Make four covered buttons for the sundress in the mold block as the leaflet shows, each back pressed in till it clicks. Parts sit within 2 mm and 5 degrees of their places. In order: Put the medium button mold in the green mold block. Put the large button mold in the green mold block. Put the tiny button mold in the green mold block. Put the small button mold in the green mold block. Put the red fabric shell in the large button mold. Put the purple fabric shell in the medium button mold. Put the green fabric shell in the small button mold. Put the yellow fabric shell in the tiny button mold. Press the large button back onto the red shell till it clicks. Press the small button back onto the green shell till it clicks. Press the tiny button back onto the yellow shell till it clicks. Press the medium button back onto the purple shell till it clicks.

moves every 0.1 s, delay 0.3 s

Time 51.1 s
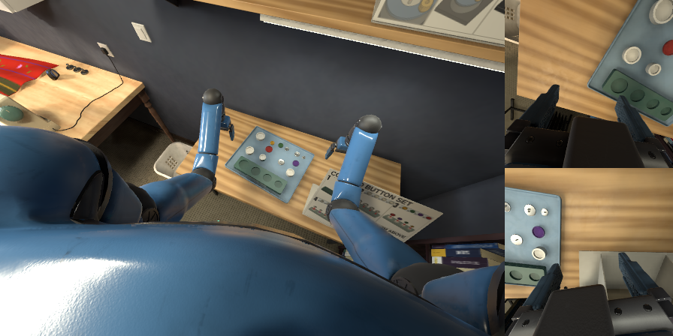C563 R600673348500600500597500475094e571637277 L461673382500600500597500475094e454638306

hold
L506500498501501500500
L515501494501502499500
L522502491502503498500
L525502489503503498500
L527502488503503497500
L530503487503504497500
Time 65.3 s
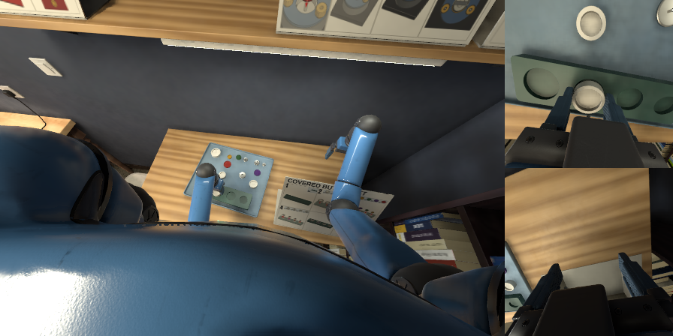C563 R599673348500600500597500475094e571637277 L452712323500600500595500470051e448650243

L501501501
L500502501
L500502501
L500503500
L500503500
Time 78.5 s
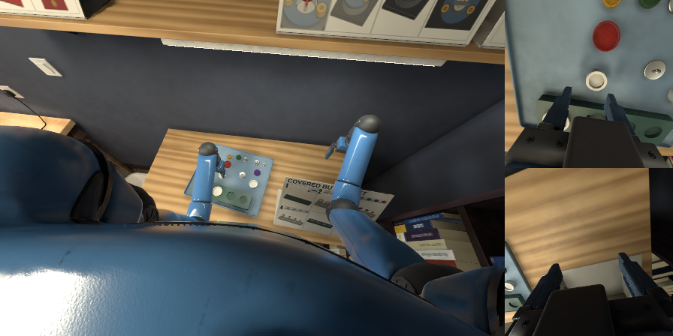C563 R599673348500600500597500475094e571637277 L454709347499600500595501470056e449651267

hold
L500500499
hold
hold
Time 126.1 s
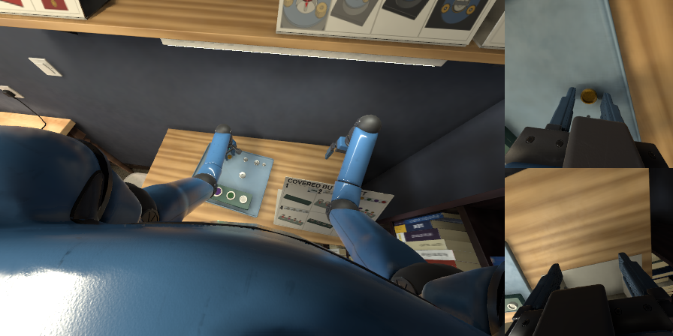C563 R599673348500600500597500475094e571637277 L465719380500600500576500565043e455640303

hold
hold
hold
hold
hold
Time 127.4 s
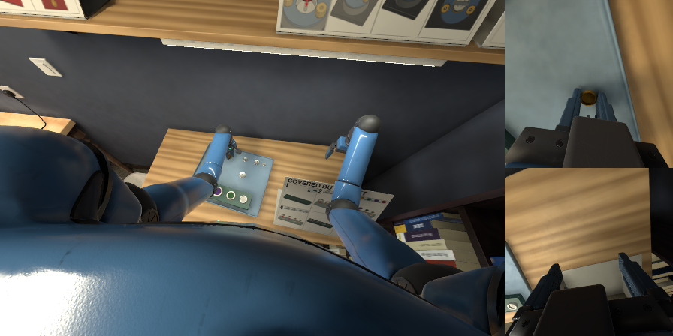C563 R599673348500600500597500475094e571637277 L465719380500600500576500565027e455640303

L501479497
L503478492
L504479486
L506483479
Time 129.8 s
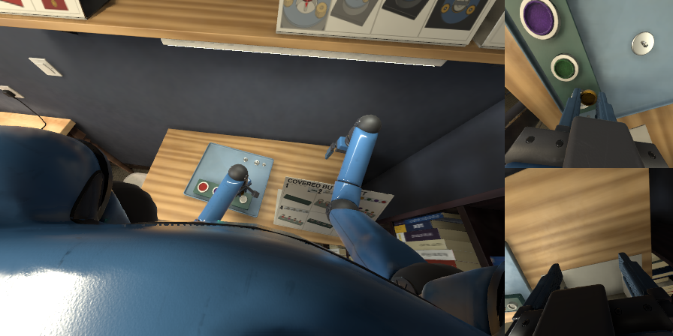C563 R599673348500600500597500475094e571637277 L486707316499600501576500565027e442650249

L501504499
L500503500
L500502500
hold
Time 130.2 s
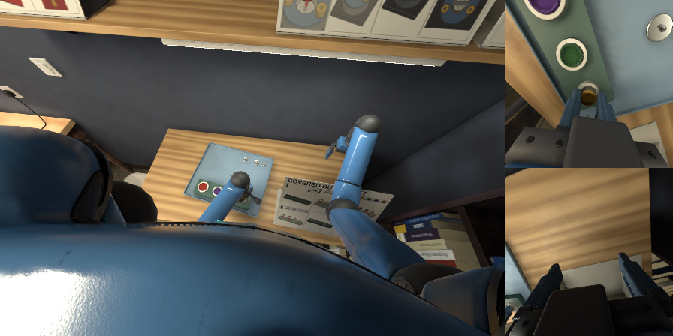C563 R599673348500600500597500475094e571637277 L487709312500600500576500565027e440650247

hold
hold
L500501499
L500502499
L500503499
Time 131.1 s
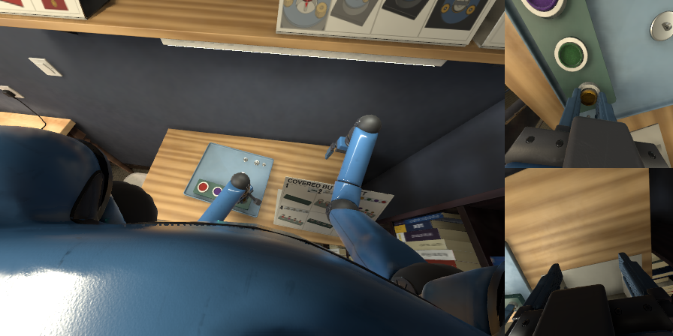C563 R599673348500600500597500475094e571637277 L487712312500600500576500565027e440650247

hold
L500500500500500500515
L500500500500500500510
hold
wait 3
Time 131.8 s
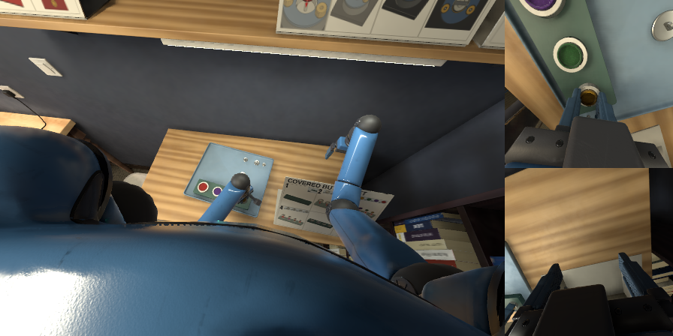C563 R599673348500600500597500475094e571637277 L487712312500600500576500565027e440650247

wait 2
L499495500500497500500
L499491501500495500500
L499490504500493500500
L499490508500491500500
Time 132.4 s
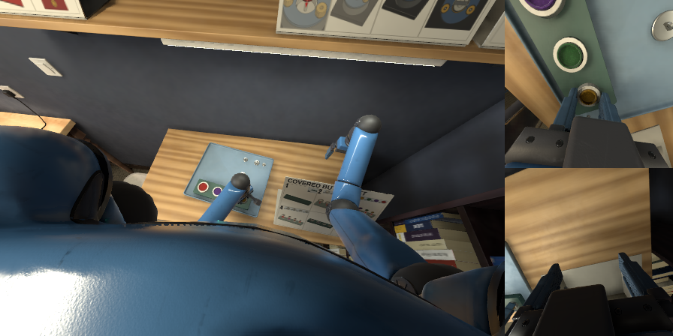C563 R599673348500600500597500475094e571637277 L487712312500600500575500566037e440650247

L499492512500490500500
L500494516500490500500
L499497519500489500500
L499498521500487500500
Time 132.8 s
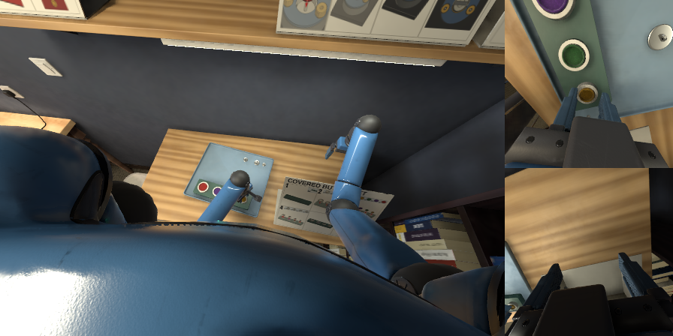C563 R599673348500600500597500475094e571637277 L487707315500600500565500576037e442650249

L499499521500487500500
L499500522500487500500
L498501523501486500500
L498501523501486500500
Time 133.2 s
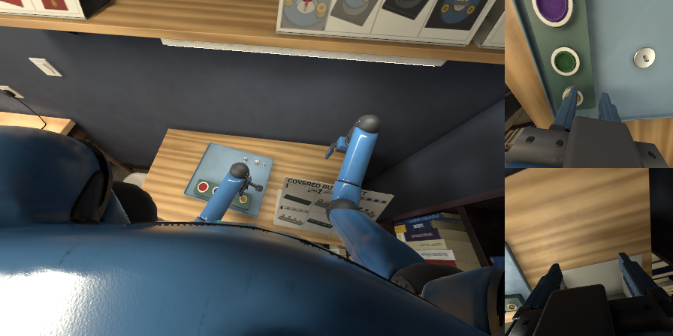C563 R599673348500600500597500475094e571637277 L486706324500600500550500587037e446651255

L498503522500487500500
L499504521500487500500
L499504521500487500500
L498504521500487500500
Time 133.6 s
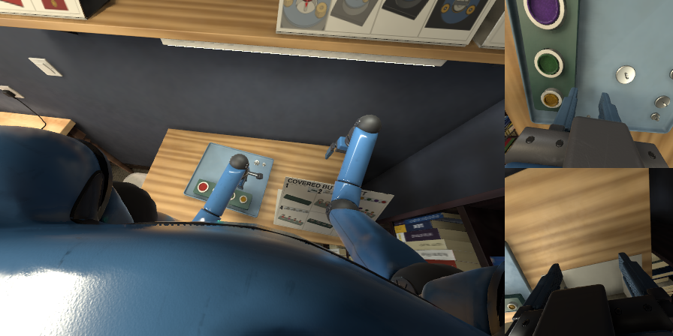C563 R599673348500600500597500475094e571637277 L486707333500600500533500594037e450651262

L498504519501488500500
L498505517501489500500
L499506514500490500500
L499506512500491500500
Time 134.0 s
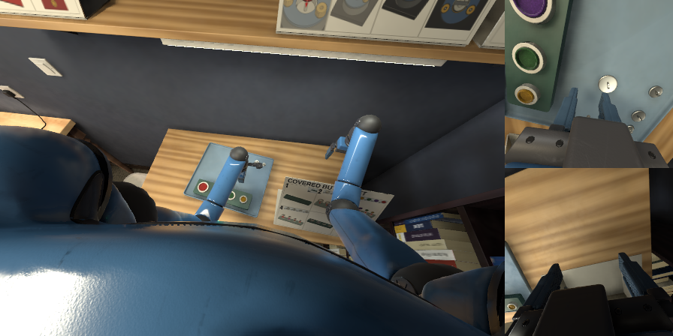C563 R599673348500600500597500475094e571637277 L485709342500600500514500599037e453651270

L499507509501493500500
L499507506500494500500
L500504503
hold
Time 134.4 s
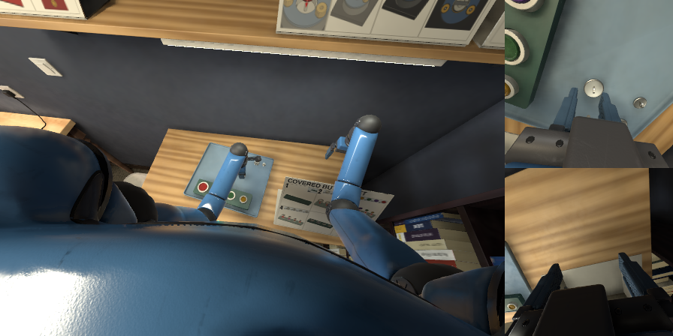C563 R599673348500600500597500475094e571637277 L484712349500600500499500600037e455650274

hold
L500502499500499500479
L500504499500498500500
L500505500500497500500
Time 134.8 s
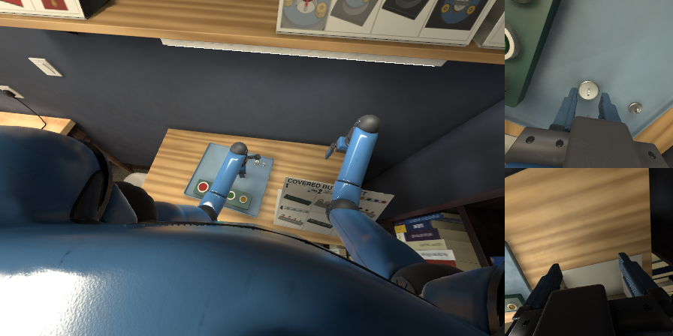C563 R599673348500600500597500475094e571637277 L484714350500600500495500600037e455650275

L500506500500496500500
L500506500501496500500
L500506499501496500500
L500505499500496500500
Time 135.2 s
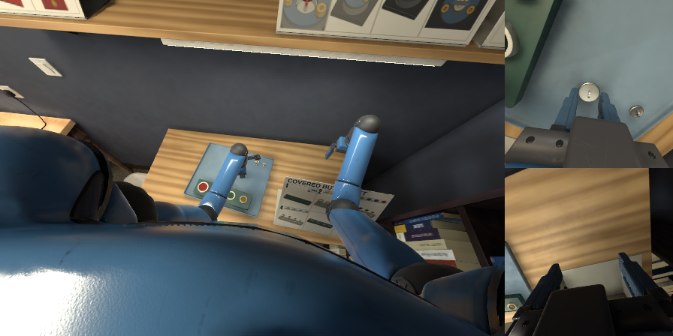C563 R599673348500600500597500475094e571637277 L484716350500600500491500600020e455650275

L500504500500497500500
hold
hold
L500500500500500500484
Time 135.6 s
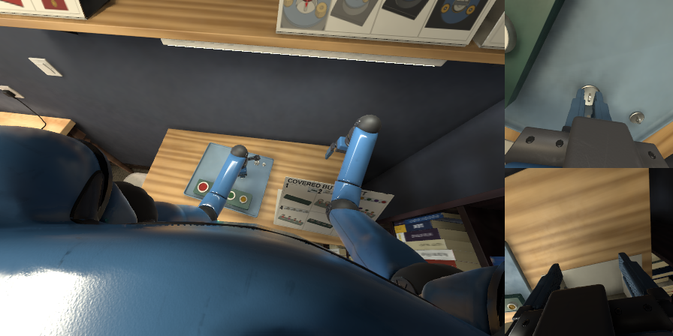C563 R599673348500600500597500475094e571637277 L484718350500600500485500599016e455650275

hold
hold
hold
hold
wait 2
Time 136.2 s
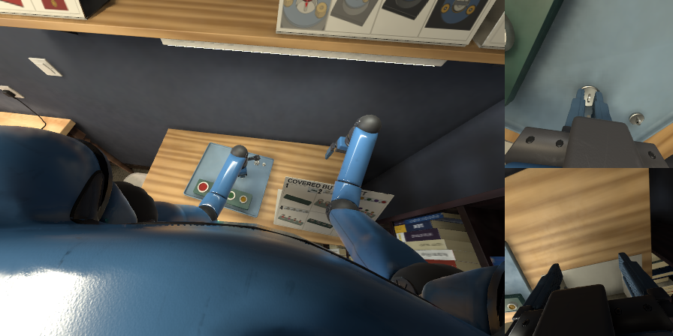C563 R599673348500600500597500475094e571637277 L484719350500600500485500599003e455650275

hold
L499493500500501500500
L499486500500502500500
L499481500500504500500
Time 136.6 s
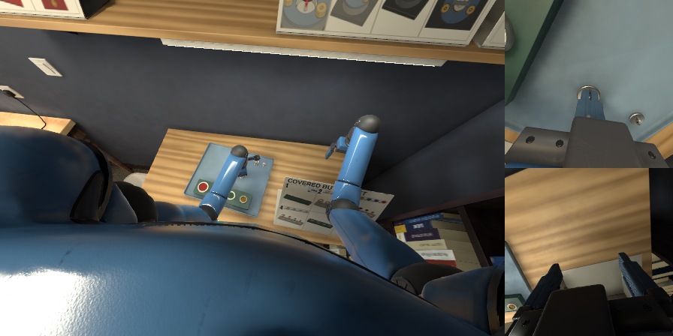C563 R599673348500600500597500475094e571637277 L484719350500600500485500599002e455650275

L497478499500505500500
L493476496500505500500
L487477494499505500500
L479482491499506500500
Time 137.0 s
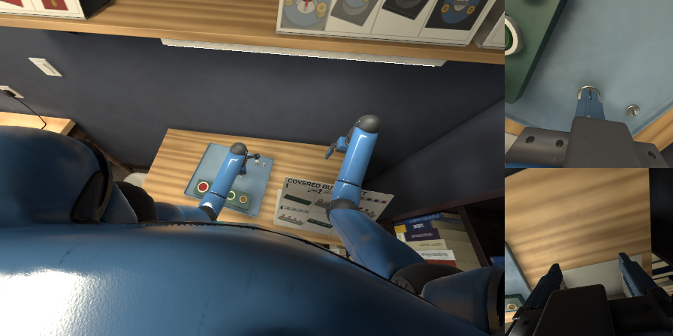C563 R599673348500600500597500475094e571637277 L484711349500600501490499600002e455650274

L473487489500506501500
L469492488500506501500
L467496487500507500500
L466498486500507500500
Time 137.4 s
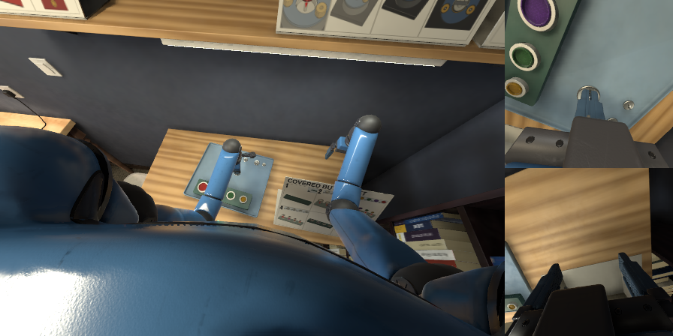C563 R599673348500600500597500475094e571637277 L475703346500600501499499600002e452651269

L467499487500507501500
L468500487500507501500
L469502487500507501500
L469503487500506501500
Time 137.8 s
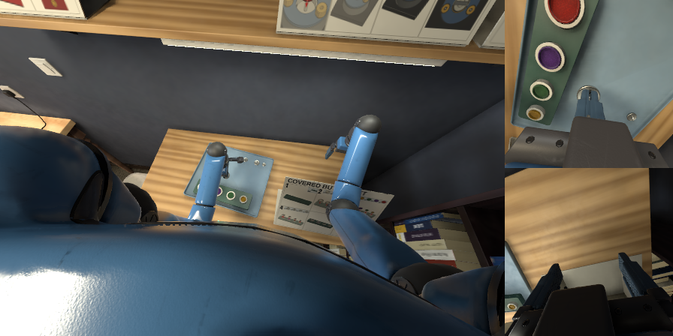C563 R599673348500600500597500475094e571637277 L459701340500600501511499599002e449651261

L470504486499506500500
L472504487500506500500
L474505489500506501500
L476505490500505501500
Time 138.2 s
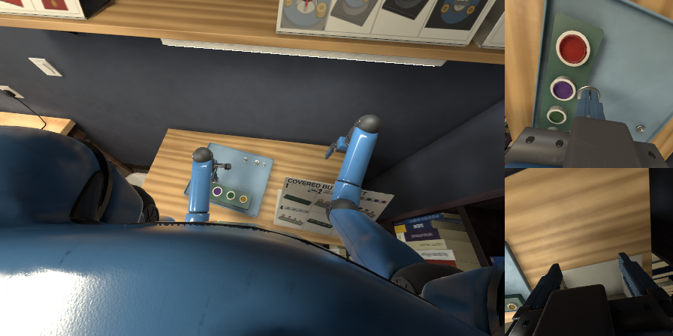C563 R599673348500600500597500475094e571637277 L447702334501600500520500598002e449651255

L479506491500504501500
L484507493500504501500
L489508496500503500500
L494506499
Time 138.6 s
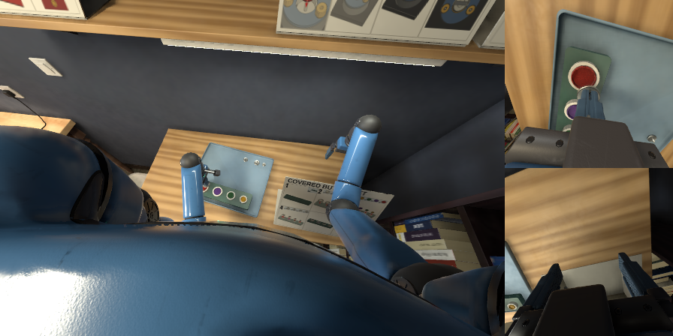C563 R599673348500600500597500475094e571637277 L435705330500600501528500596002e451651251

L498504500
L499503500
L500502500
hold
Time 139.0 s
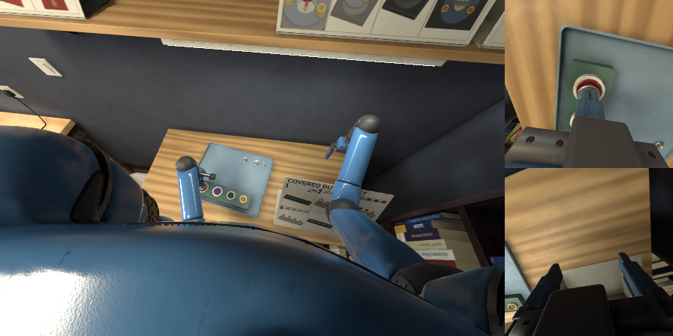C563 R599673348500600500597500475094e571637277 L433708329500600501530499595002e451651251

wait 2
L500500501
L499501501
L499502501
L500502500
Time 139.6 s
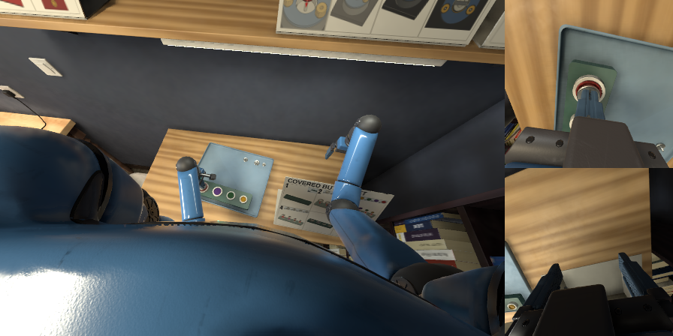C563 R599673348500600500597500475094e571637277 L433708329500600501530499595002e451651251

L500502500
L500502499
L500502499
L500503500
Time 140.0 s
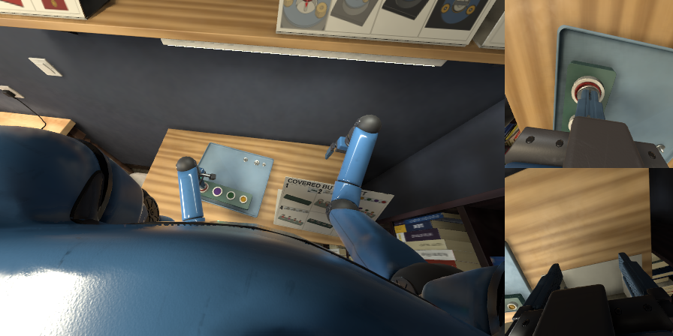C563 R599673348500600500597500475094e571637277 L433709329500600501530499595002e451651251

L500503500
L500502501
hold
hold
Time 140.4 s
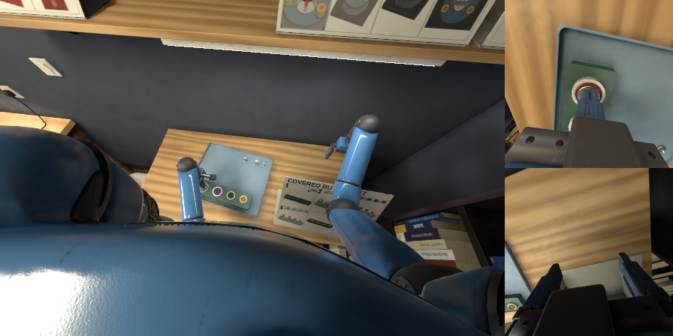C563 R599673348500600500597500475094e571637277 L432710330500600501530499595002e451651251

L500502500
L500503500
L499504500
hold
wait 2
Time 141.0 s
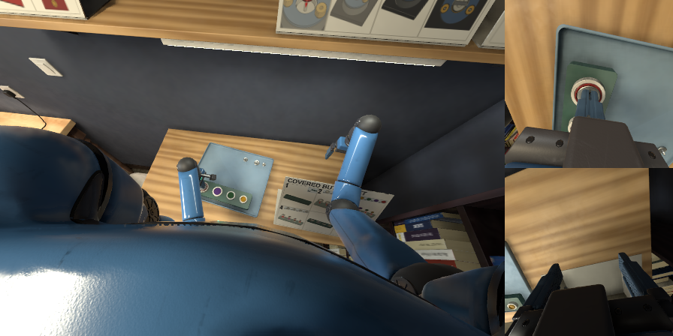C563 R599673348500600500597500475094e571637277 L432711330500600501530499595002e451651252

L500505500
L500507500
hold
L499508499
L499509499
hold
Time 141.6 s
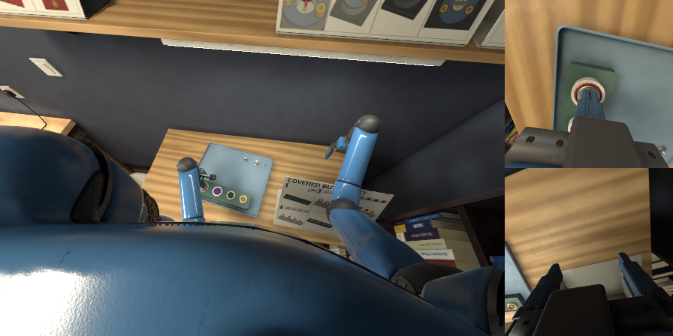C563 R599673348500600500597500475094e571638278 L432711330500600501530499595002e451651252

hold
L499506500
L499503500
L500501500
L500500500
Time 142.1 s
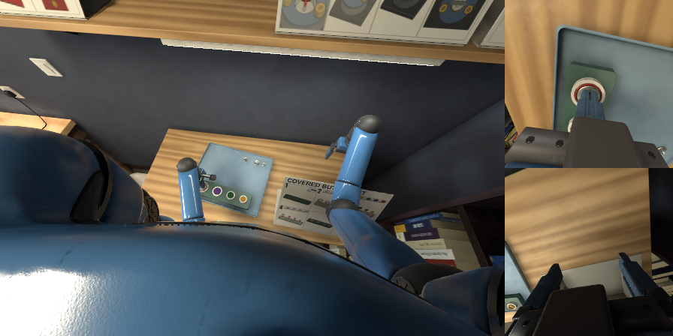C563 R599673348500600500597500475094e571638278 L432711330500600501530499595002e451651252

L500499500
L499498500
hold
L500499500
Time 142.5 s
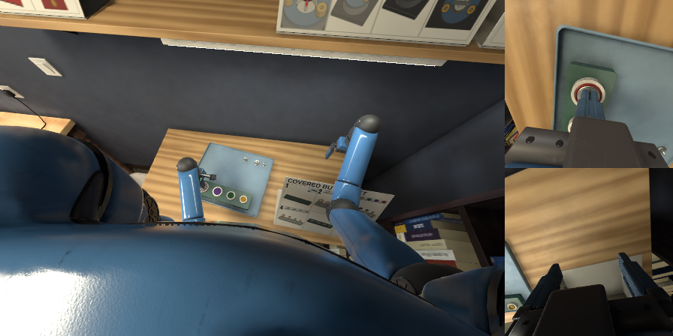C563 R599673348500600500597500475094e571637277 L433710329500600500530499595002e451651251

L500499500
hold
hold
L501501499
hold
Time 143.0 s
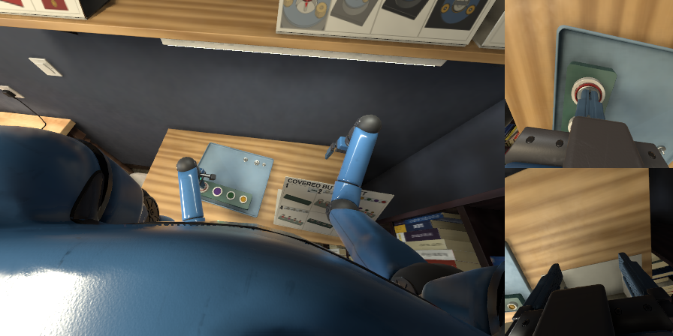C563 R599673348500600500597500475094e571637277 L432710330500600501530499595002e451651251

L501501499
L500501499
hold
L500501500
hold
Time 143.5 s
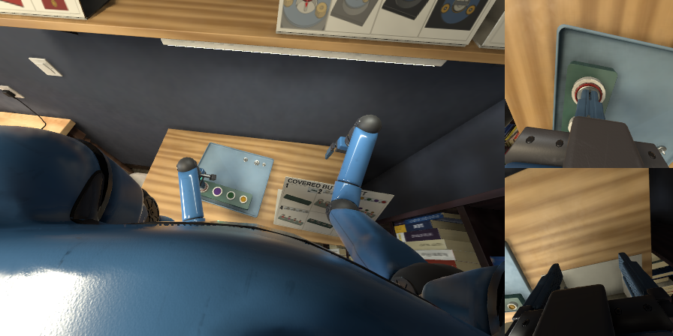C563 R599673348500600500597500475094e571637277 L433710329500600501530499595002e451651251

hold
L500500500
L500500500500500500535
hold
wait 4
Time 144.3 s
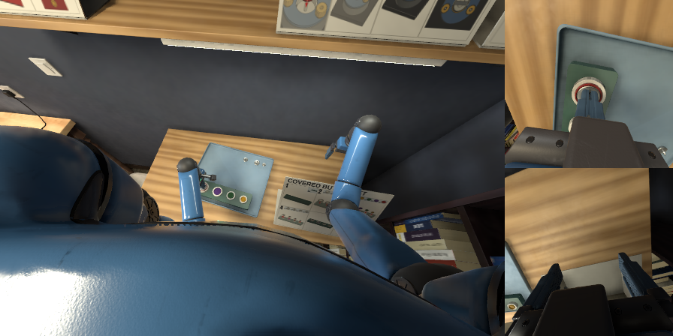C563 R599673348500600500597500475094e571637277 L433711329500600501530499595002e451651251

hold
hold
hold
hold
hold
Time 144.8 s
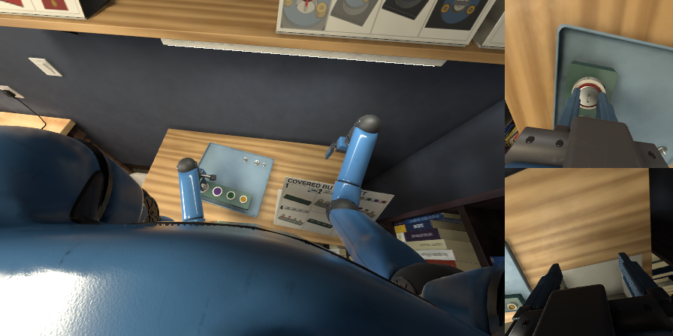C563 R599673348500600500597500475094e571637277 L433711329500600501530499595037e451651251

hold
L501493501500499500500
L502487502500497500500
L507486505500496500500
L513487510500495500500
L517490514499494500500
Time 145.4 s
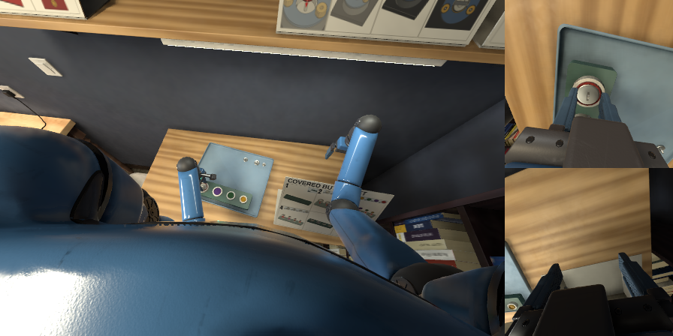C563 R599673348500600500597500475094e571637277 L433708330500600501528499596037e451651251

L520493517499494500500
L524495520500493500500
L526497521500492499500
L528498522500492499500
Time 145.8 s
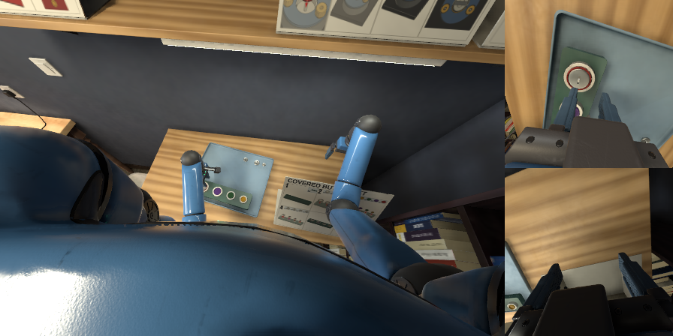C563 R599673348500600500597500475094e571637277 L440703335499600500520500598037e449651256

L529499524500492500500
L530500525501492500500
L530501525501492499500
L529502525500491499500
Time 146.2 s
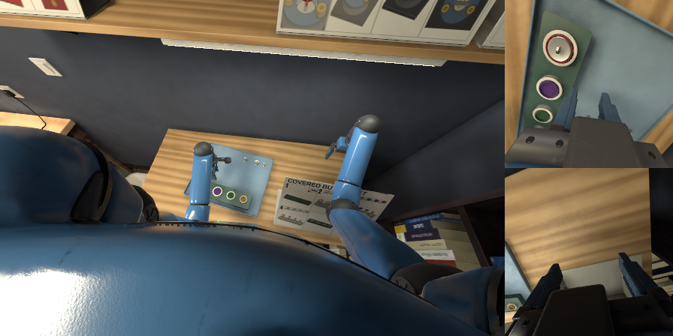C563 R599673348500600500597500475094e571637277 L453703345499600500507500600037e449651266

L529502525500491500500
L529503523500492500500
L528504522500492499500
L527504522501492499500
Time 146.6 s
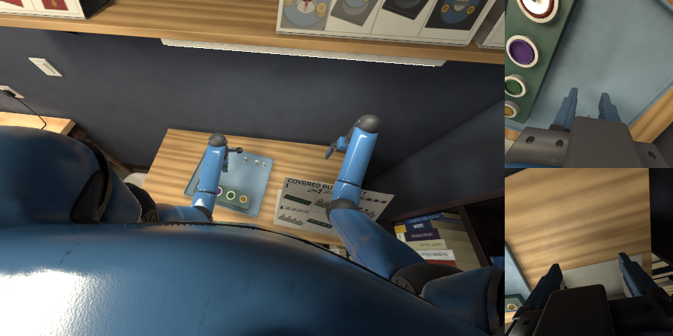C563 R599673348500600500597500475094e571637277 L466704356499600500494500600037e452649278

L526504521501493500500
L525506520500493500500
L522507519500493499500
L519509516501494499500
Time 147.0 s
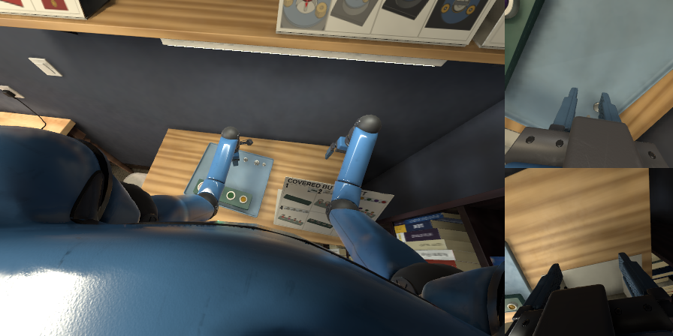C563 R599673348500600500597500475094e571637277 L478706366499600500482500598037e457646289

L516510513501495500500
L511512509500496500500
L507512506500496500500
L503508503
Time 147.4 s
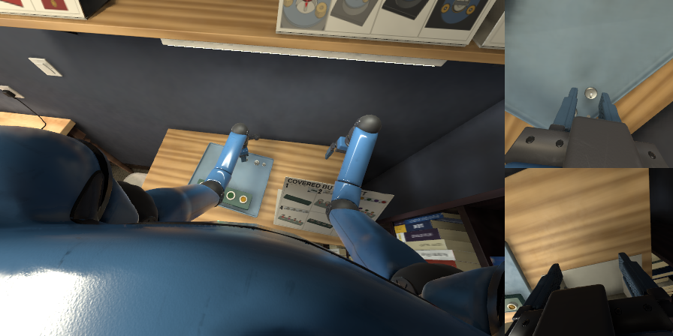C563 R599673348500600500597500475094e571637277 L487710373500600500473500596037e462642298

L501502501
L500499500501500499500
hold
hold
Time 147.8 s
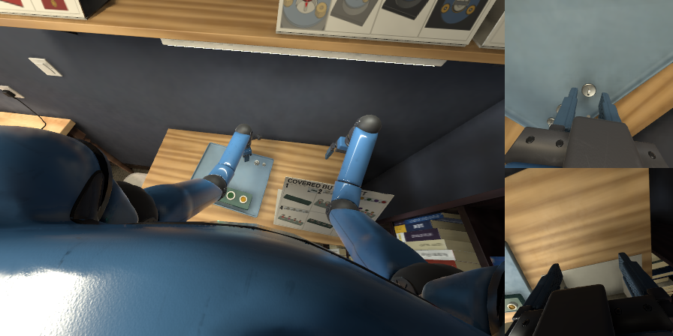C563 R599673348500600500597500475094e571637277 L489714375499600500469500595037e463640301

L500502500500500500479
L500504500
L500505500
L500506499
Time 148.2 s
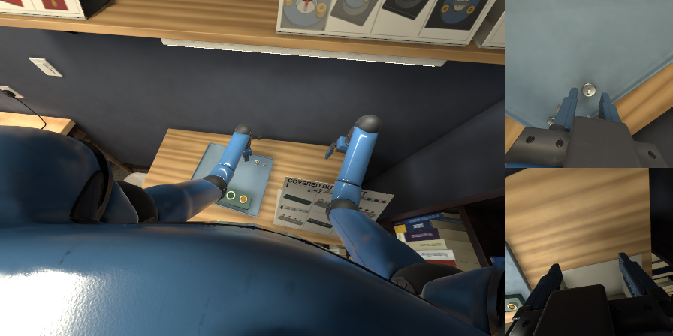C563 R599673348500600500597500475094e571637277 L489714375500600500469500595037e463640301

L500507499
L500507500
L500505500
L499504500
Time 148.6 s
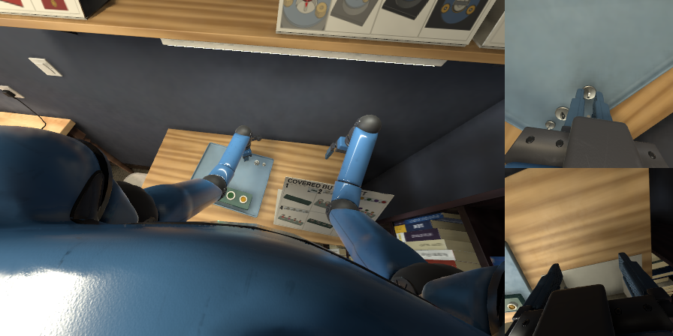C563 R599673348500600500597500475094e571637277 L489717375500600500469500595016e463640301

hold
hold
L500499500500500500484
hold
